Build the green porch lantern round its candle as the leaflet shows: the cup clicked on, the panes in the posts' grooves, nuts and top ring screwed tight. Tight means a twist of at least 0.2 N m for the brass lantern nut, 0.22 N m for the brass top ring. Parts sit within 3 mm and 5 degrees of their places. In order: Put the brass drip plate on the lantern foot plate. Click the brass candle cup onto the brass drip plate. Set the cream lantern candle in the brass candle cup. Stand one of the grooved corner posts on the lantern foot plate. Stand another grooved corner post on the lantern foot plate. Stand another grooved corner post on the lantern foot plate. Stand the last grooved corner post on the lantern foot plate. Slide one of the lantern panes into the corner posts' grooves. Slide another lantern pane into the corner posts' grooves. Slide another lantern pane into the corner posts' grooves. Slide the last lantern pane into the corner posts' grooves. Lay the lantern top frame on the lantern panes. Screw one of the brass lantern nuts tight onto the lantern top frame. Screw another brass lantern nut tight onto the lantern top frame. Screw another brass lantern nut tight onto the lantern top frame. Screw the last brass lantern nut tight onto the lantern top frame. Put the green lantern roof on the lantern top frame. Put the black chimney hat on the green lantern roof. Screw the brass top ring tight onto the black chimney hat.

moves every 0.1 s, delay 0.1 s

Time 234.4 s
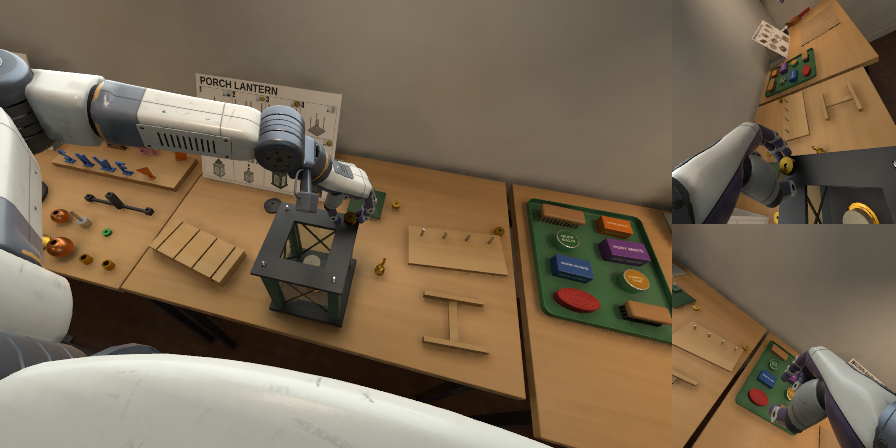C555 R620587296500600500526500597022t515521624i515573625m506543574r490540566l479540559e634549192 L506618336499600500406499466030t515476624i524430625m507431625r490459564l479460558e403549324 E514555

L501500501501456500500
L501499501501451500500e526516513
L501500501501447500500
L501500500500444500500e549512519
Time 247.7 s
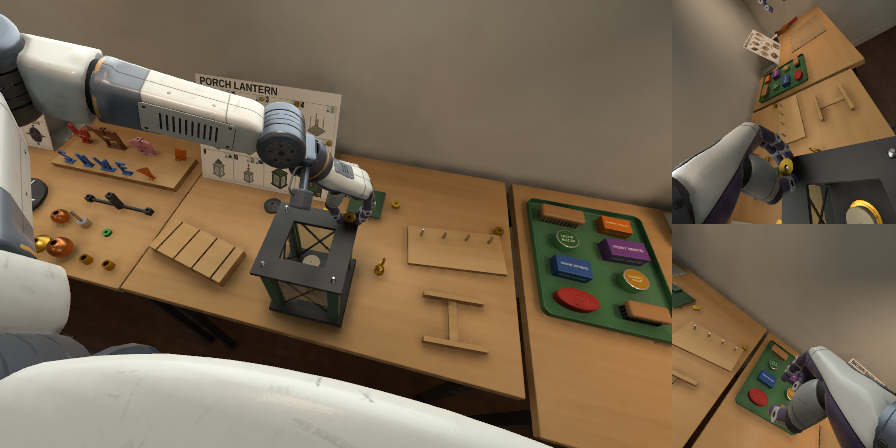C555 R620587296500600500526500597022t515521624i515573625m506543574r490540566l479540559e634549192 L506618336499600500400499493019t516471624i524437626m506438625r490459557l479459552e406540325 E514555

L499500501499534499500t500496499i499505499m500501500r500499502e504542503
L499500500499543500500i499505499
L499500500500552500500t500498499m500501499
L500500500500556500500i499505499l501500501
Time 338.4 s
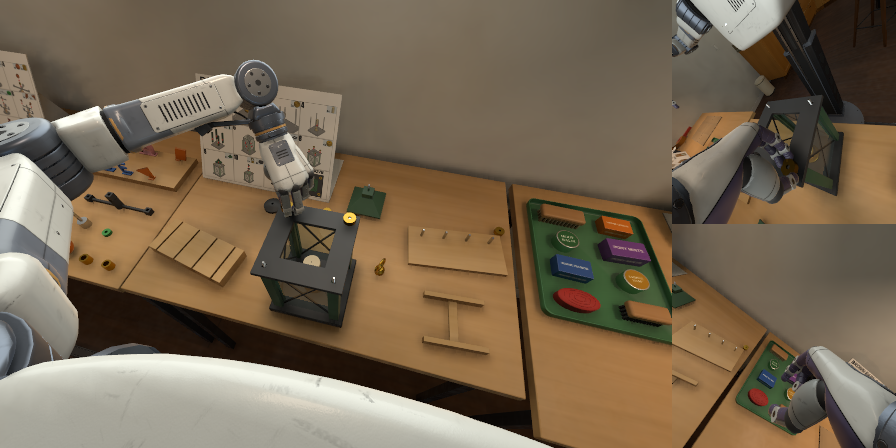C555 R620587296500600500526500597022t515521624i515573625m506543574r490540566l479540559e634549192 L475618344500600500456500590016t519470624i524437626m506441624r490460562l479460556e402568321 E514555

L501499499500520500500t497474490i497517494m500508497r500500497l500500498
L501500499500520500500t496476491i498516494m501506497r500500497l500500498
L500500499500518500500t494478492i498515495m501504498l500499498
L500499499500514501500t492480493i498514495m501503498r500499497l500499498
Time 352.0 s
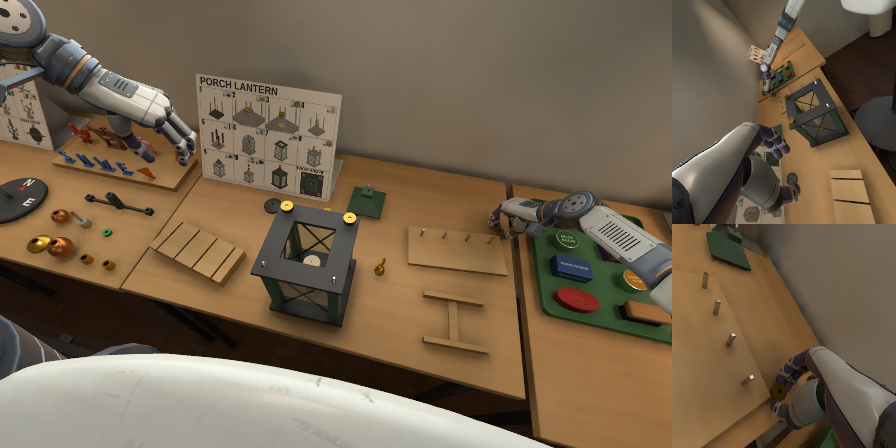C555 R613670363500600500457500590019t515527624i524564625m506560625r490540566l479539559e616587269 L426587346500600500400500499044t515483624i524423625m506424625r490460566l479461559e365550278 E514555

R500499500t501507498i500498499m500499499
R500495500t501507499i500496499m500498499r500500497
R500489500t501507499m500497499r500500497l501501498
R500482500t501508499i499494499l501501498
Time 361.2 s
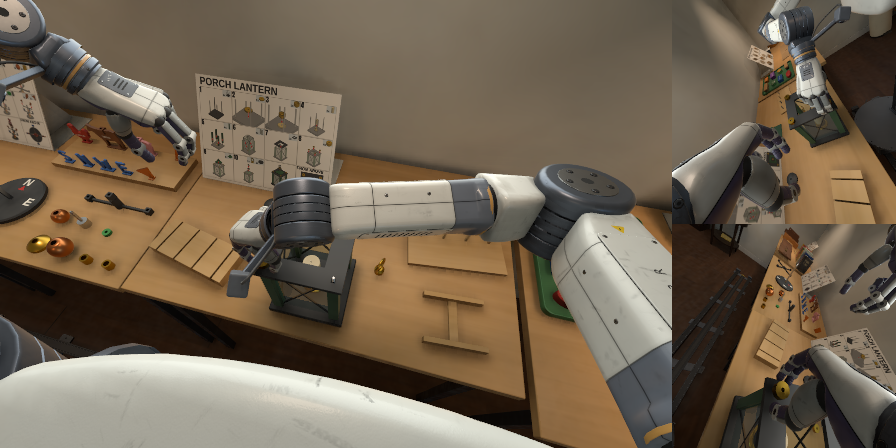C555 R466618311501600500408501538031t515524624i524570626m506570626r490540566l479539559e572571304 L426587346500600500400500499044t515483624i524423625m506424625r490460566l479461559e365550278 E514555

R500499501499455501500
R500499501499456501500
R499499500499456501500
R499500500500453501500
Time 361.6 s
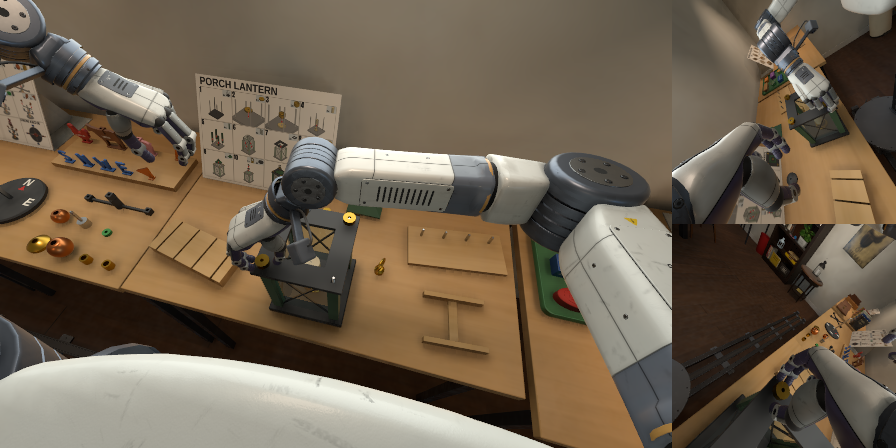C555 R466618311501600500403501477031t515524624i524570626m506570626r490540566l479539559e569570304 L426587346500600500400500499044t515483624i524423625m506424625r490460566l479461559e365550278 E514555

R499500500500448500500t500503500i500497500m500497500e463501504
R500500500500446500500t500505500i500494500m500494500
R500499500500446500500t500505500i500494500
R499500500499476500500t500502499i500498499m500499499
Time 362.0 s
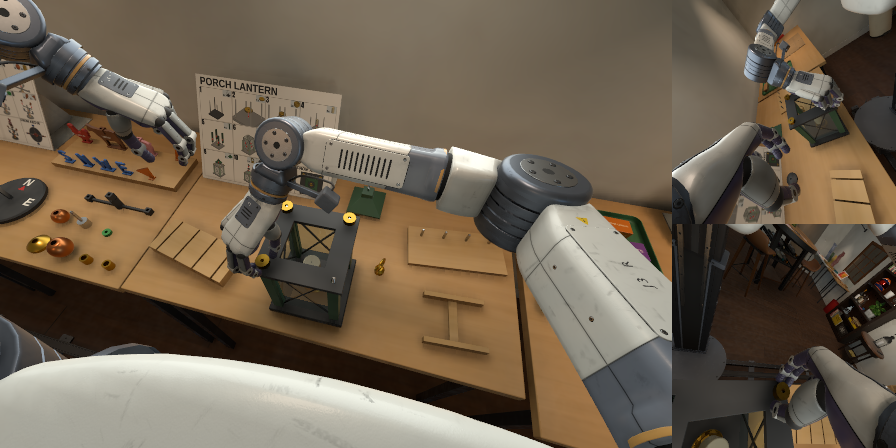C555 R466618311500600500437500422023t515527624i524566626m506566626r490540566l479539559e557570305 L426587346500600500400500499044t515483624i524423625m506424625r490460566l479461559e365550278 E514555

R499500500500518499500t500507499i500496499m500497499r500500499l500500499e516499500
R502501500501546499500t501513497i499495498m500495498r500500497l500500497
R503500500501554500500t502516496i499493498m500493498l501500497e547494499
R501499499500552501500t504515496i499492498m499494498r500500497
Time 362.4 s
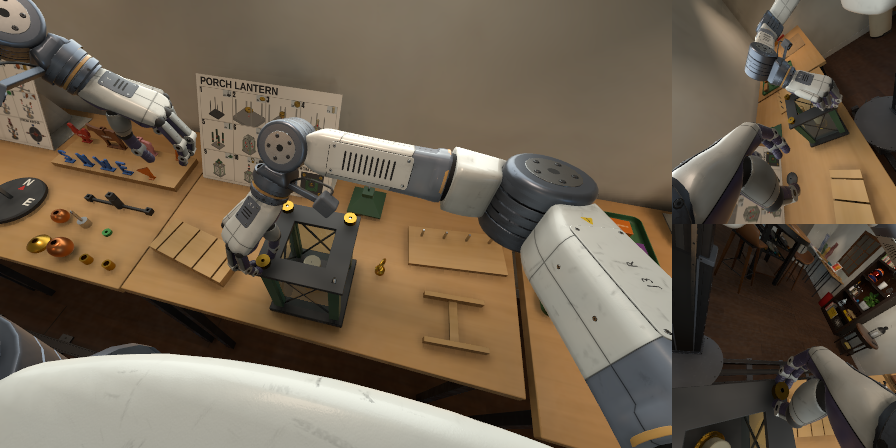C555 R466618311501600500419501441018t513530624i524564625m506563625r490540564l478539557e559570305 L426587346500600500400500499044t515483624i524423625m506424625r490460566l479461559e365550278 E514555

R500499499500547501500t504512497i499492498r500500497l501501498
R500500498500543501500t504509497i499493498m500495498l500500498e521491498
R500500498500543501500t504508498i499496499m500497499r500500497l500500498e511512495
R500500498501545501500t504506498i499497499m500498499r500500497l500500498e503534491
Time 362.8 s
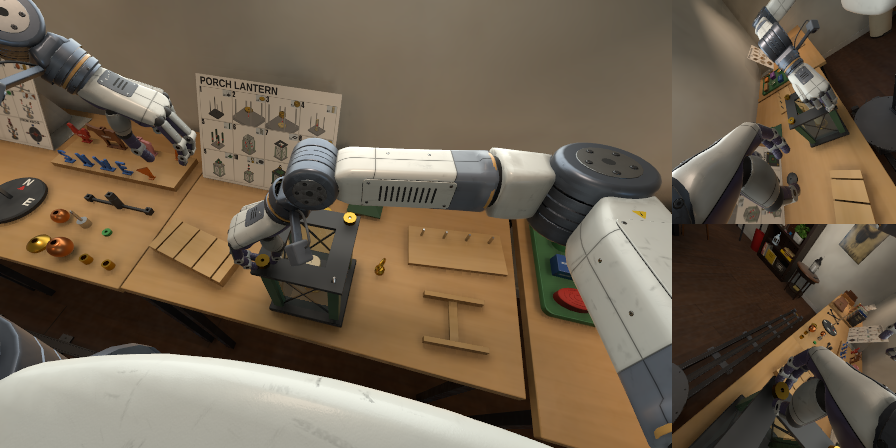C555 R466618312501600500400501503017t513530624i524563625m506562625r490540561l479540555e571566305 L426587346500600500400500499044t515483624i524423625m506424625r490460566l479461559e365550278 E514555

R500500499501548500500t504506499l500501498
R499500499501552500500i499496499m500498499r500501498l500501498
R499500499501555500500t503506499i499494499m500497499
R499500499501557500500t502507498r500501499l500501499
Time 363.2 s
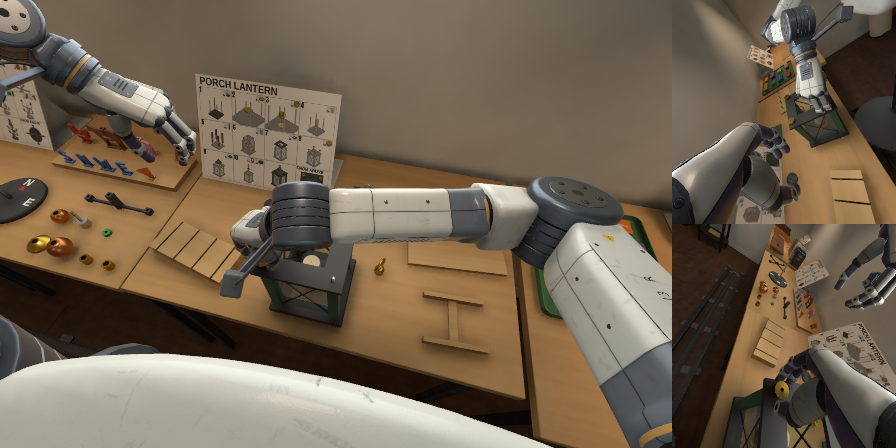C555 R466618311501600499432501574018t514530624i523564625m506563625r490540558l478541552e566579302 L426587346500600500400500499044t515483624i524423625m506424625r490460566l479461559e365550278 E514555

R499500500501557500500t501504499i500497499m500498499
R498500500501557500500t500501500i500500499m500501500r500499500l500500501e447512495
R499499500501537500500t500498500i500503500m500503500r500499501l500499501e464496500
R499499500501496499500t501497500i500505500m500505500
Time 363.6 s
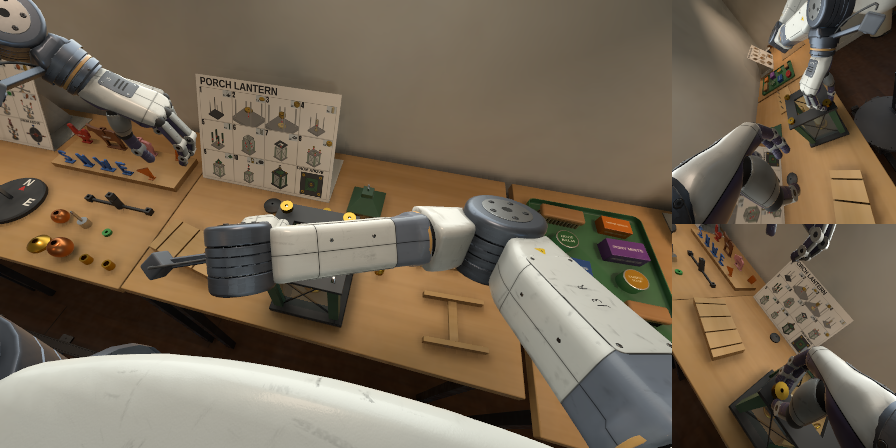C555 R466618311500600499494501600020t513529624i524564625m506563624r490540558l478541552e551584301 L426587346500600500400500499044t515483624i524423625m506424625r490460566l479461559e365551278 E514555

R500500501501460499500t501496500i500505500m500504500
R502500501500446500500i500503500
R502499500500443501500r500500501l501500501
R500498500500442501500m500501500r500500503l501499504
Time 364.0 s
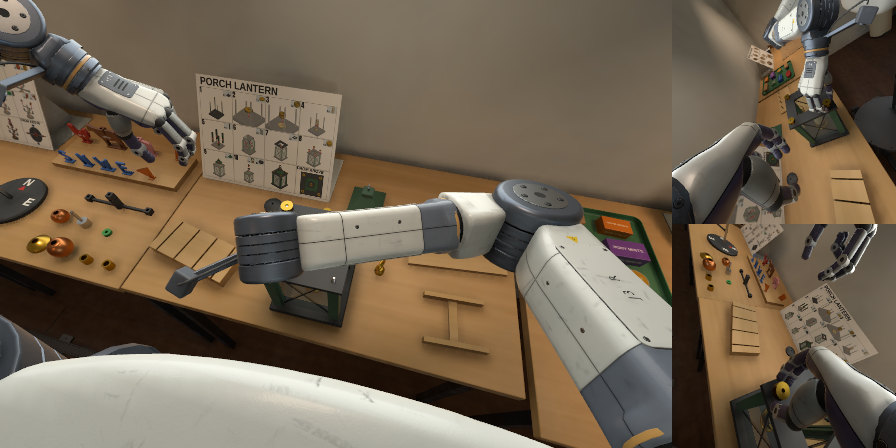C555 R466618311501600499437501578028t514525624i524569625m506568625r490540559l478540553e564577303 L426587346500600500400500499044t515483624i524423625m506424625r490460566l479461559e365550278 E514555

R499498500500444501500t501499500r500500504
R499499501500449502500m500501500l500500503e518480502
R499499501500453502500r500500502l500500503e507468506
R500499502500456501500r500500502l500500502
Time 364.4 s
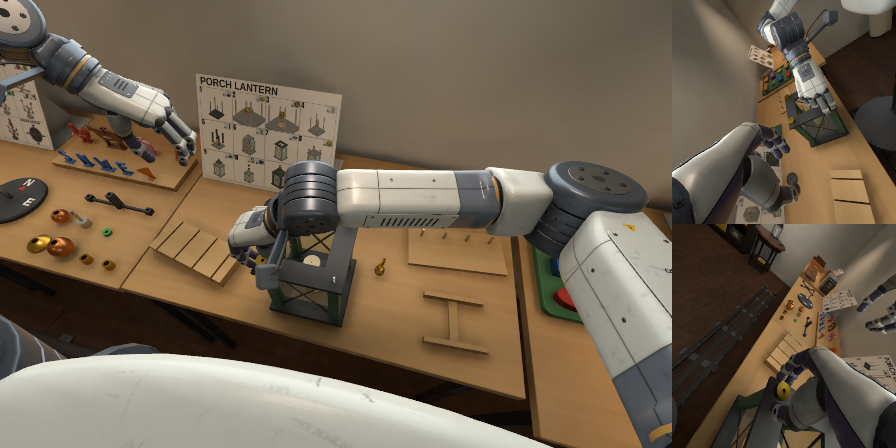C555 R466618311501600500401501515030t515524624i524569625m506569625r490540563l479540557e572568304 L426587346500600500400500499044t515483624i524423625m506424625r490460566l479461559e365550278 E514555

R499498501500458501500r500500502l500500502
R499500500499456501500r500500502l500500501
R500500500499452500500
R500500500499453500500r500501501
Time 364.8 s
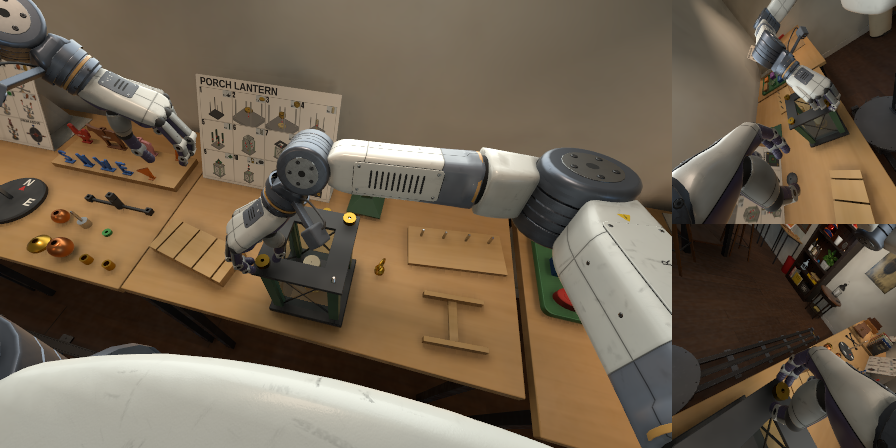C555 R466618311500600500408501461030t515524624i524569625m506569625r490540565l478539559e568568305 L426587346500600500400500499044t515483624i524423625m506424625r490460566l479461559e365550278 E514555

R499499500500470501500
R499499500500488500500
hold
hold
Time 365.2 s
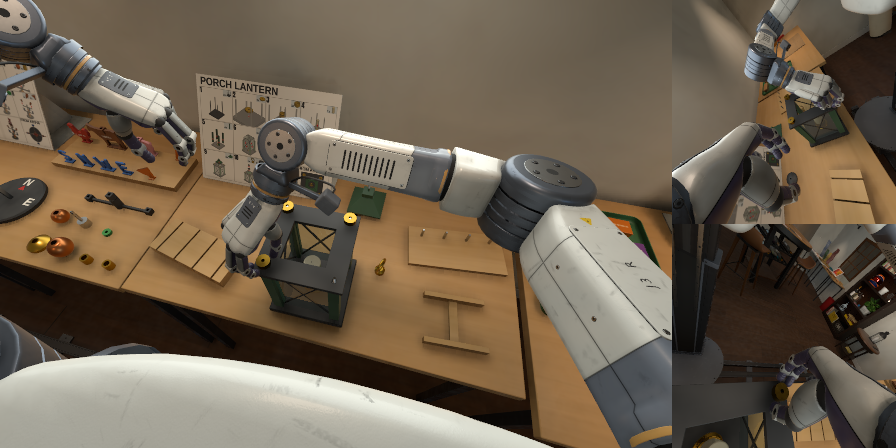C555 R466618311500600500428500431030t515524624i524569625m506569625r491540566l479539559e558570305 L426587346500600500400500499044t515483624i524423625m506424625r490460566l479461559e365550278 E514555

hold
hold
hold
R500501501
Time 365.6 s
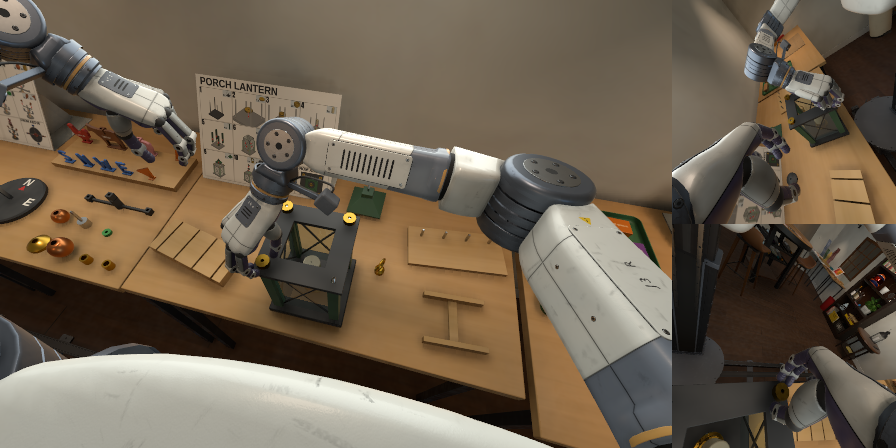C555 R466618311500600500427500431030t515524624i524569625m506569625r491540566l479539559e558570305 L426587346500600500400500499044t515483624i524423625m506424625r490460566l479461559e365550278 E514555

hold
hold
R500500500500496500500e497496501
R500500500500478500500t500504500i500496500m500496500e480496501
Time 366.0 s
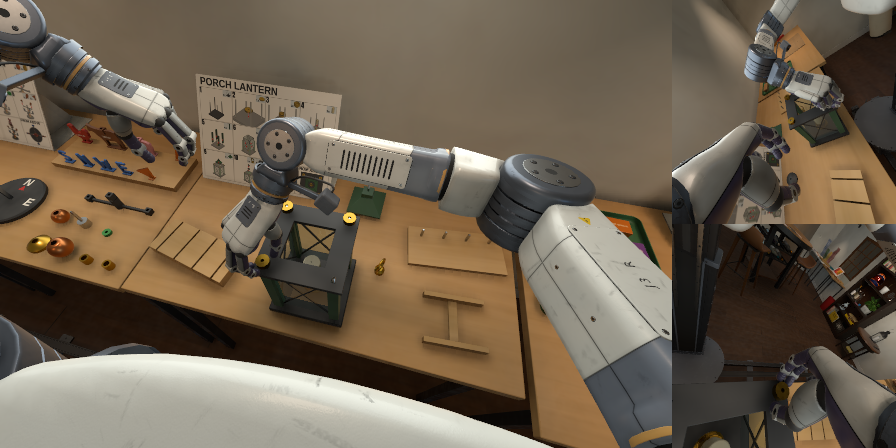C555 R466618312500600500429500430030t515524624i524569625m506569625r491540566l479539559e558570306 L426587346500600500400500499044t515483624i524423625m506424625r490460566l479461559e365550278 E514555

R499500500500465500500
R498500499500491500500t500504500i500496500
R499500500500529500500t500499500i500501500m500501500e528501500
R503500501501550500500t500504499i500499500m500499500
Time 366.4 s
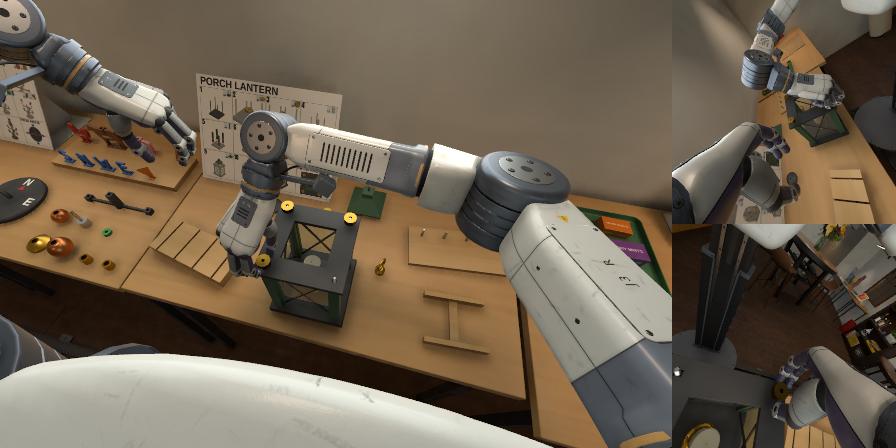C555 R466618312501600500434501425023t515527624i524565625m506566625r491540566l479539559e556570305 L426587346500600500400500499044t515483624i524423625m506424625r490460566l479461559e366550278 E514555

R503499500500554500500t501510497i499496499m500496499r499500497l500500498
R501499499500550501500t502517496i499492498m500493498l501500497e535485499
R499500499500545501500t501513496r500500497
R498500500500542501500t502512497i499491498m500493498r500500497l501501498e517493498
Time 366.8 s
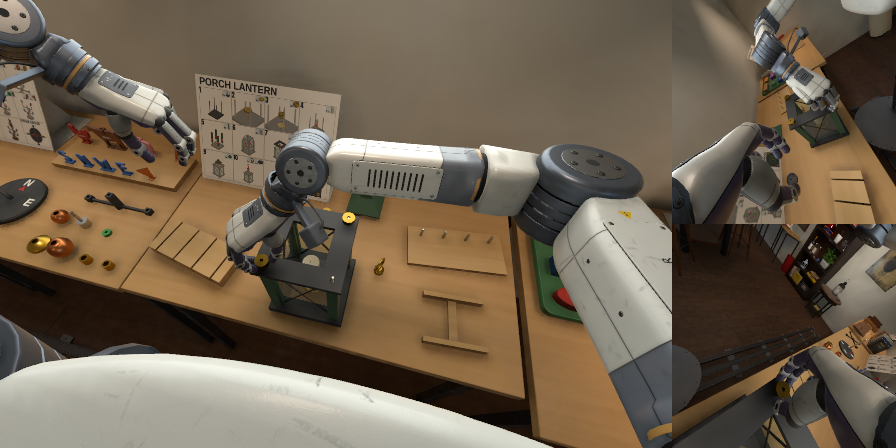C555 R466618312501600500402501478018t515532623i524566625m506565625r490540563l479540557e567567305 L426587346500600500400500499044t515483624i524423625m506424625r490460566l479461559e365550279 E514555

R499500500500543501500t502513496l501501498e509520494
R499500500500544501500t502514496r500500497l500500498e501535492
R499500500501547500500l500500498
R499500501501550500500t502513496i499493498m500495498r500501497l500500498
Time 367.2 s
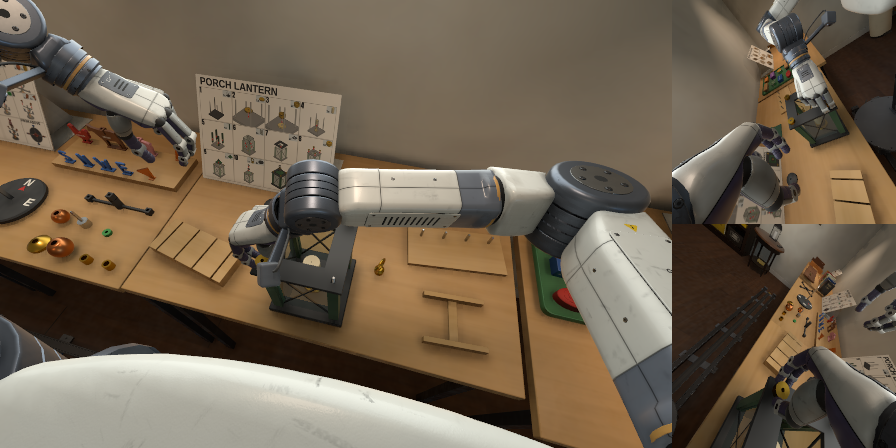C555 R466618311500600499407500538017t515532623i524564625m506563625r490540560l479540554e572571303 L426587346500600500400500499044t515483624i524423625m506424625r490460566l479461559e365550278 E514555

R499500501501554500500t502511497i499494498l500501498
R499500501500556500500m500496498r500501498l500501498
R499500501500557499500t501506498i499497499m500498499r500500499l500500499
R499500502501558499500t500501500i500500501m500500501r500499501l500499501
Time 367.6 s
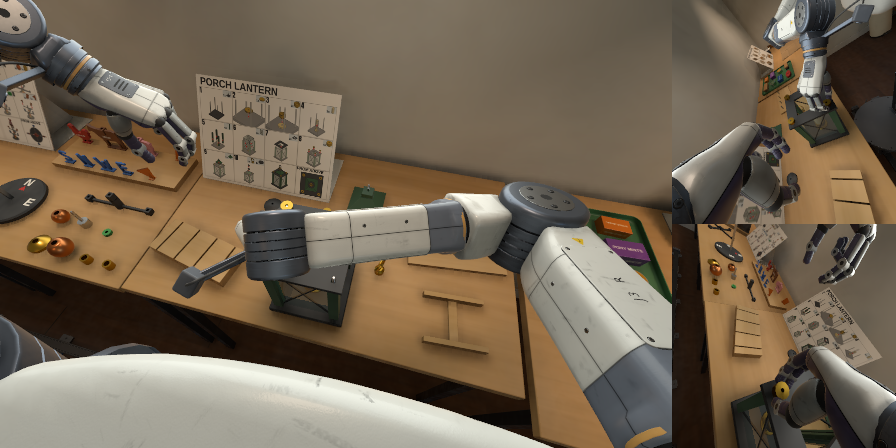C555 R466618311499600499459500591017t515531624i524564625m506563624r490541557l478541552e561579303 L426587346500600500400500499044t515483624i524423625m506424625r490460566l479461559e365550279 E514555

R499500501501534499500t500498500i500503500m500503500
R499500500501491499500t501498500i500505500m500505500e507494503
R501501501500457498500t502498500i500505500
R503501501500445499500i500503500
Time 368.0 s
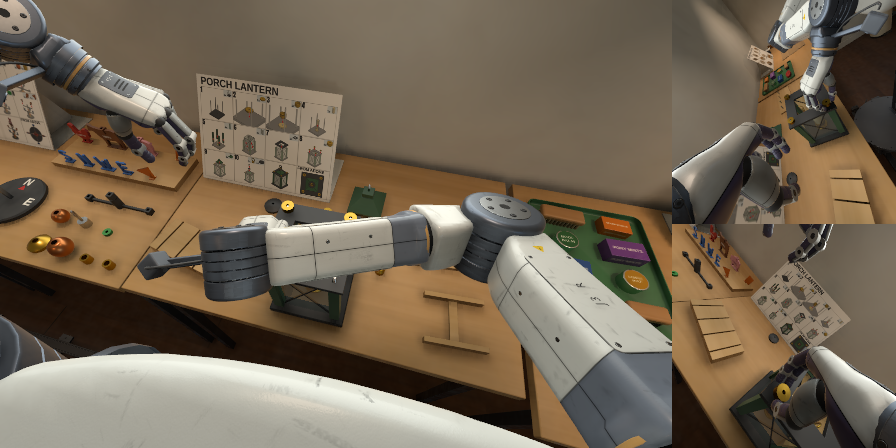C555 R466618312500600500470500595026t515527624i524568625m506567624r490540559l478540553e556580302 L426587346500600500400500499044t515483624i524423625m506424625r490460566l479461559e366550278 E514555

R502500500499443500500m500501500e546483502
R500499500499443500500
R499499500500445500500t500499500m500501500r500500502l501500502e528474503
R500500501500451501500t500498500r500500503l501499504
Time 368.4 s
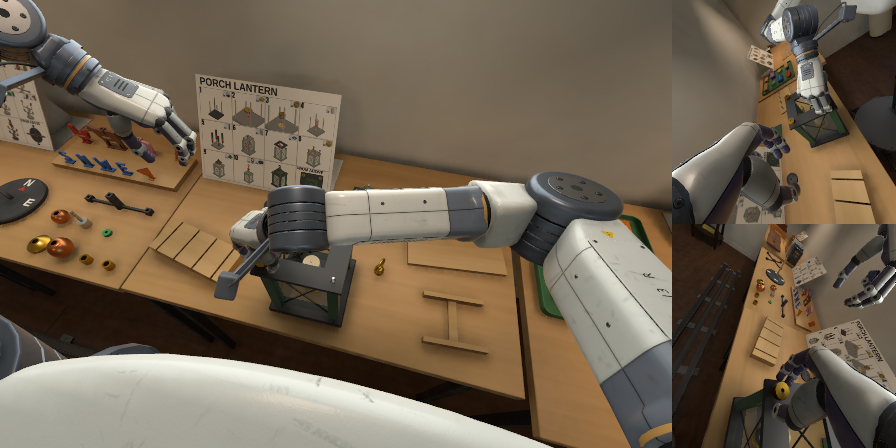C555 R466618311501600500415501553027t515526624i524569625m506568624r490540559l478540553e568575303 L426587346500600500400500499044t515483624i524423625m506424625r490460566l479461559e365550278 E514555

R500500501499455501500m500501501r500499503
R501500501499456501500m500501501r500500502l500499504
R500499500499456501500r500500502l500500502
R499500500499455500500r500500502l500500502
